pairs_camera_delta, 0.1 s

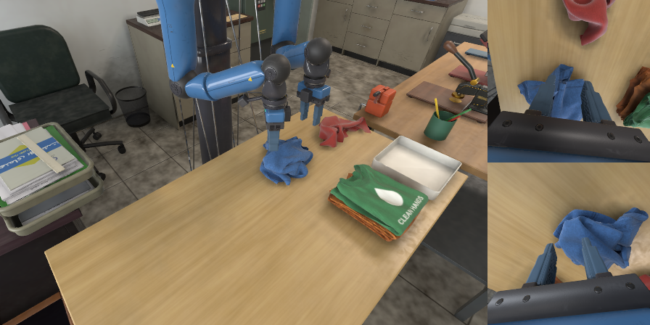R 88 -61 852, 3 80 60, -1 -60 80, 41. L 227 -150 955, 4 78 62, 66 44 -60, 42. Base. Camera 650, 0 -75 -66

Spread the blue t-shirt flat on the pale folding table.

R: position x=+2 y=+9 z=-1 rotation rx=+1.0 ry=+6.4 rz=+5.7 | L: position x=+0 y=+7 z=+2 rotation rx=+0.5 ry=-0.3 rz=+0.4 grip=-3 | base forward=+0 left=+0 turn_left=+0.0
